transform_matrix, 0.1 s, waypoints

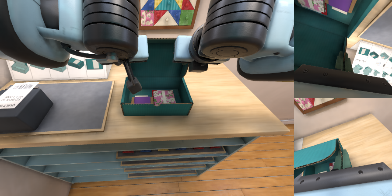R 559 -145 998, 76 -9 -65, -13 -99 -1, 2. L 570 43 998, 76 5 -64, -8 100 -1, 2. Base. Head -3 46. Camera 234 -4 1174, 70 -4 -72, -5 -100 0
right matrix: 0.643 -0.127 0.755 0.559 -0.089 -0.992 -0.092 -0.145 0.761 -0.008 -0.649 0.998; gripper: 0.002
left matrix: -0.642 -0.077 0.763 0.570 -0.058 0.997 0.053 0.043 -0.764 -0.010 -0.645 0.998; gripper: 0.002
base: 0.000 0.000 0.000
head: -0.051 0.801

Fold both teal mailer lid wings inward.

right matrix: 0.553 -0.117 0.825 0.559 -0.080 -0.993 -0.088 -0.144 0.829 -0.018 -0.559 0.992; gripper: 0.000
left matrix: -0.552 -0.070 0.831 0.569 -0.059 0.997 0.045 0.042 -0.832 -0.024 -0.555 0.993; gripper: 0.000
base: 0.000 0.001 0.000
head: -0.042 0.796
